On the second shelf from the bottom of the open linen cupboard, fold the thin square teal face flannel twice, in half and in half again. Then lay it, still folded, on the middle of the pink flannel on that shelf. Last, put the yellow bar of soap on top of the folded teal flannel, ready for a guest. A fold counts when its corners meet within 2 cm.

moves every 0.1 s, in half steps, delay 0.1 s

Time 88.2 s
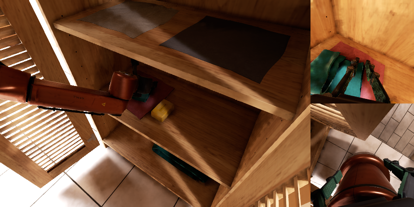C546 R489636219500600500516500401138e443563144 L497632406531560574593500462025e406554324

L500492500
L499484498
L499474496
L495468491501500502524
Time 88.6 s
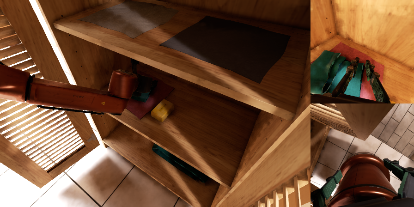C546 R489636219500600500516500401138e443563144 L497629406531560574593500462025e404554324

L486466481
L475470471503500500500e459496480
L466474464504500499500e452498470
L462478462506500498500
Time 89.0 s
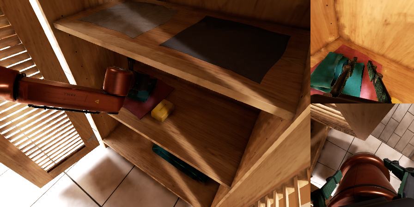C546 R489636219500600500516500401138e443563144 L493624401531559574592500462048e397553321

L467482468
L476488476
hold
hold
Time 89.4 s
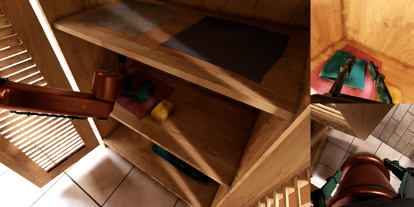C546 R489636219500600500516500401138e443563144 L489621396531558575592500462049e391552318

hold
L493500504
L482502507
L469502513502498499500
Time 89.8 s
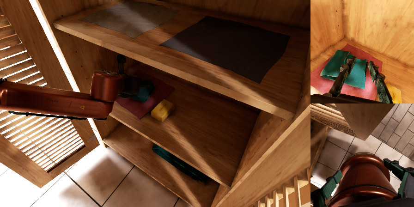C546 R489636219500600500516500401138e443563144 L487621397531558576592500462049e390551318

L462504517502496499500
L457504521
L457502521500496500500
L465502517
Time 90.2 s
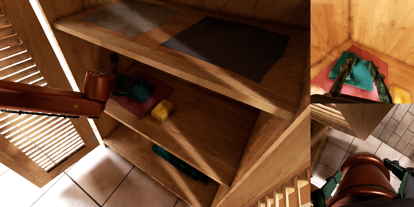C546 R489636219500600500516500401138e443563144 L480622400530557577593500464049e387550318

L474502512
L484502506500498500500
hold
hold
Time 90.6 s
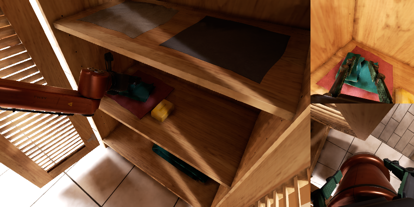C546 R489636219500600500516500401138e443563144 L476622402529557577594500465049e385549318

hold
L501504504501500504490
L501512510501502507500
L503522516502502511500
L501528520502502514500
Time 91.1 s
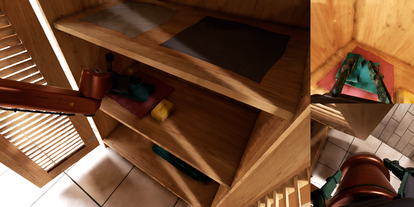C546 R489636219500600500516500401138e443563144 L476624403527558577593503465039e387549319

L504526520502502514500
L504522517502502511500
L502520511501500507500
L504518507500500506500
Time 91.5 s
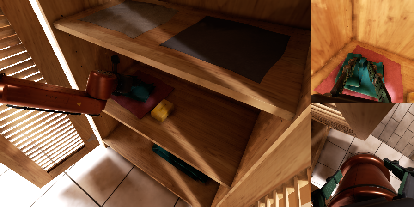C546 R489636219500600500516500401138e443563144 L477629407523559578592511464039e392550322

L502514506500500506500
L503510503
L501506502
hold
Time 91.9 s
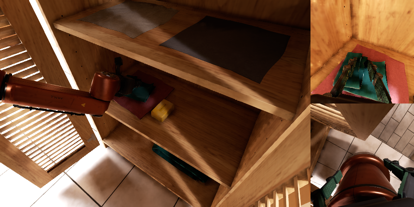C546 R489636219500600500516500401138e443563144 L478631408522559578592514464039e394551323

hold
hold
L500498500500500500490
L500498500500500500490
L500500500500500500490
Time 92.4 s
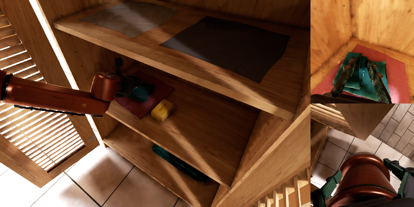C546 R489636219500600500516500401138e443563144 L478631408522559578592514464033e394551323

L500500500500500500490
L500500500500500500490
L500500500500500500490
L500500500500500500490
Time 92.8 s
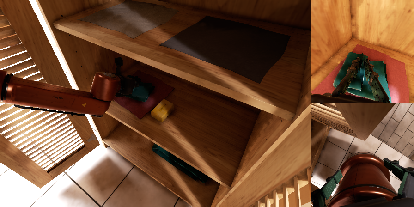C546 R489636219500600500516500401138e443563144 L478631408522559578592514464016e394551323

L500500500500500500492
L500498500500500500494
hold
hold
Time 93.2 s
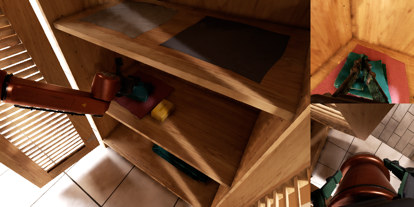C546 R489636219500600500516500401138e443563144 L478631408522559578592514464007e394551323

L500500500
hold
hold
hold
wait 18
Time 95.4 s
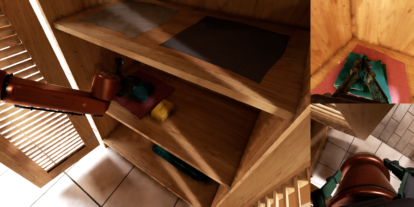C546 R489636219500600500516500401138e443563144 L478631408522559578592514464007e394551323

hold
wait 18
L502500499
L505500496
L509500495
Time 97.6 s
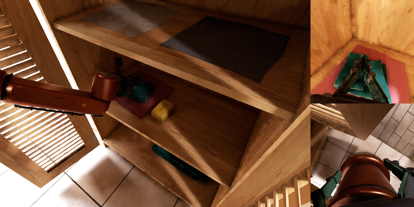C546 R489636219500600500516500401138e443563144 L478631408522559578592514464007e394551323

L512500492
L512498492
L512496492498500501500
L509490495
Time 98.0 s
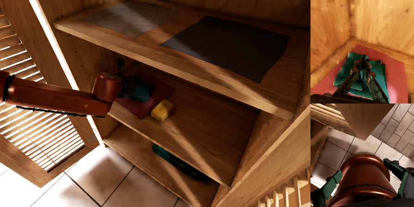C546 R489636219500600500516500401138e443563144 L480631406522560577592514464007e395551322

L506486498
L503488497
L502490499
hold
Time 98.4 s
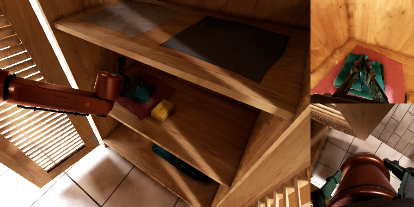C546 R489636219500600500516500401138e443563144 L481629406521560577592514464007e395551323

hold
hold
L502496499502500499500
L503492497502500496500
L506486495500500494500
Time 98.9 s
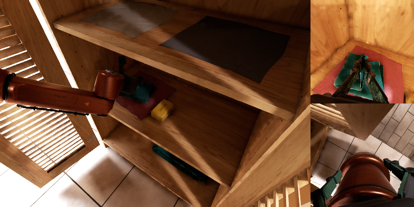C546 R489636219500600500516500401138e443563144 L481628406522559578592513464007e395551322

L509480495501500492500
L513478494501500492500
L513482494501500492500
L513486494502500493500
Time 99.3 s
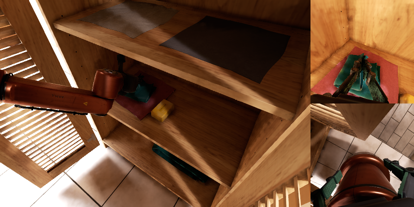C546 R489636219500600500516500401138e443563144 L483625405524558578593509464007e393551322

L509490495
L506494495
hold
hold
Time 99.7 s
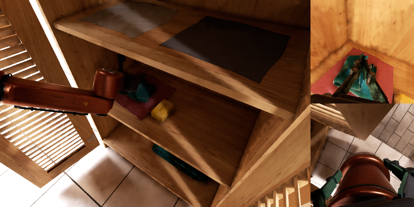C546 R489636219500600500516500401138e443563144 L484624404526557578593508464007e393551321

hold
L506500498501500502500
L512500495502500506500
L522502492505500514500
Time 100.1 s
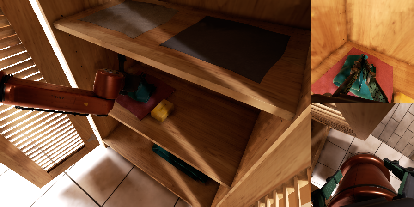C546 R489636219500600500516500401138e443563144 L485624403525557578593509464007e394552321

L528504489507500520500
L529508488507500523500
L526512488507500523500
L522516489506498522500
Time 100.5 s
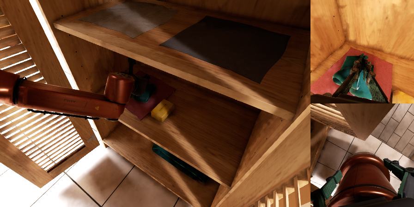C546 R489636219500600500516500401138e443563144 L490625401517556581591523464007e402554322

L518518490504498520500
L515518493504498517500
L512516495502500514500
L509516495502500511500
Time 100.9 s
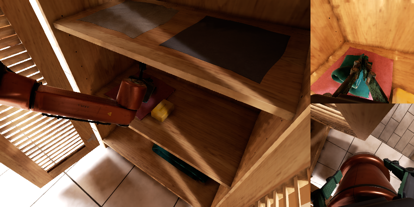C546 R489636219500600500516500401138e443563144 L494629400510555583587535466007e410556321

L506514498502500511500
L506512498502500509500
L503508497
L502506499500500503500
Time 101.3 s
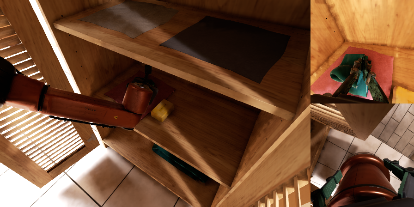C546 R489636219500600500516500401138e443563144 L494631399507555583585540467007e414557321

L502502499
hold
hold
L502500499500498500500
hold
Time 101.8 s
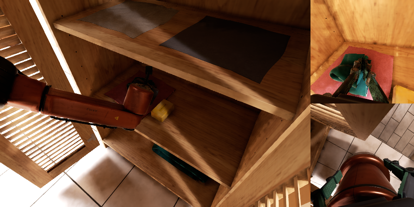C546 R489636219500600500516500401138e443563144 L495631399507555583585540467007e415557321

L506500498500496500500
L507500496498494501500
L509500495498494501500
L506500495500494500500
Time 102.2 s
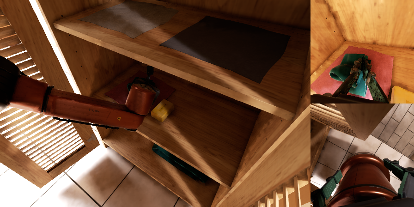C546 R489636219500600500516500401138e443563144 L496631399504555583586540469007e417558320

L506500495500494500500
L506500498
hold
L500500500
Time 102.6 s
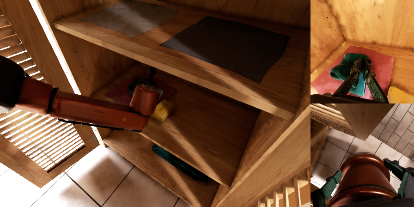C546 R489636219500600500516500401138e443563144 L497631398502555583587541471007e420558320

hold
hold
L498500501
L496500501500502500500
L491500505500504500500
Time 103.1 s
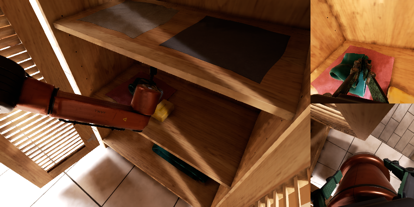C546 R489636219500600500516500401138e443563144 L497631398502555583587541471007e419558320

L490500506500508500500
L488496508500508497500e472496501
L487490506500506494500
L484484506498504489500
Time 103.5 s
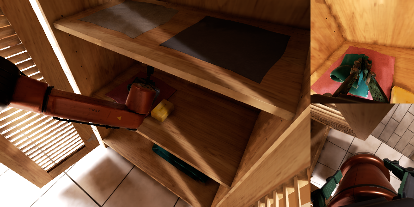C546 R489636219500600500516500401138e443563144 L495630399506555583586539467007e414558320

L485480507497502484500
L479482510496502483500
L476486513494500481500
L469492513494500481500
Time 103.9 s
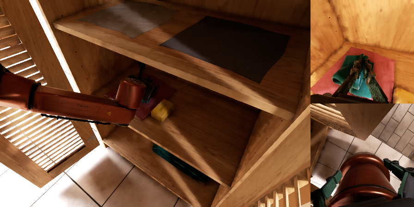C546 R489636219500600500516500401138e443563144 L491627401513557581589529465007e406556321

L471496515494500481500
L474506512494500484500
L477512510494500487500
L484514506494500490500
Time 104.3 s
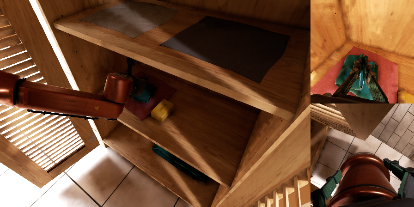C546 R489636219500600500516500401138e443563144 L485628403520559579592517465007e399553321

L490510504495500494523
L494506502
L496502501499500498500
hold
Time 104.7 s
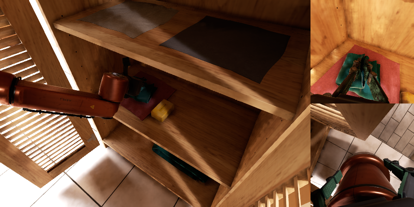C546 R489636219500600500516500401138e443563144 L484629404521560578592514464018e398553321

L500500500
hold
hold
hold
L500494497
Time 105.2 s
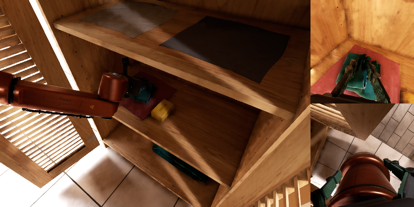C546 R489636219500600500516500401138e443563144 L484629404521559578592514464030e398553321

L500486494500500497500
L499476490499500493500
L502470487499502490500
L512474484499502490500
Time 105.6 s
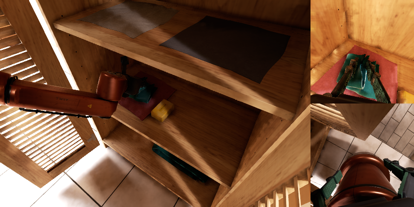C546 R489636219500600500516500401138e443563144 L485626402523559577593511464030e395552321

L524482482499500490500
L537490481499500490500
L542496482501500492500
L541504486499500493500
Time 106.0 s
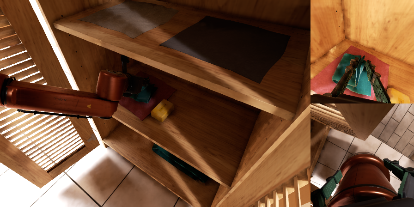C546 R489636219500600500516500401138e443563144 L490623399527558577593505464030e396553319

L537512491496500493500
L529512496495500494500
L520512499
hold
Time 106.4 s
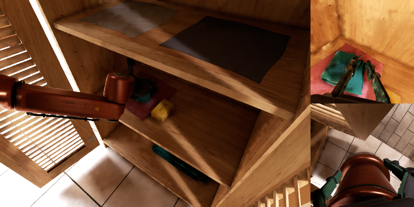C546 R489636219500600500516500401138e443563144 L496625398529558576593501464030e401555319

L503504500499500498500
hold
hold
hold
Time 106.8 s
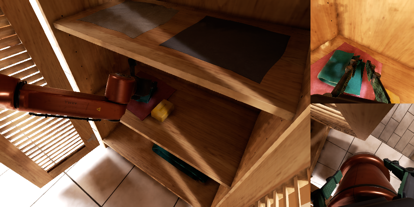C546 R489636219500600500516500401138e443563144 L496626398529559575593500464030e401555319

L503502500500500503494
L506504500501500507500
L511510501501502510500
L514514501502502511500
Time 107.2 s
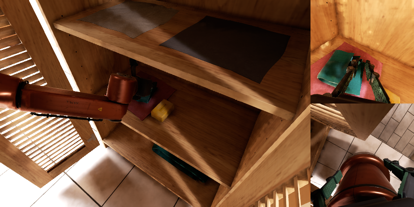C546 R489636219500600500516500401138e443563144 L498627398527560575593504463024e403555320

L514514501502500511500
L510514505502500511500
L507514505504500510500
L504514507504500507500
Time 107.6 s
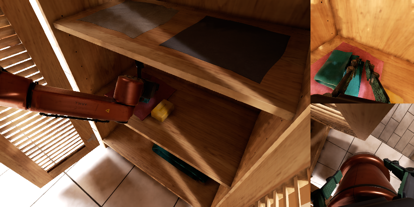C546 R489636219500600500516500401138e443563144 L499630399523560577592511463024e408556321

L504512505502500506500
L504508505501500504500
hold
hold
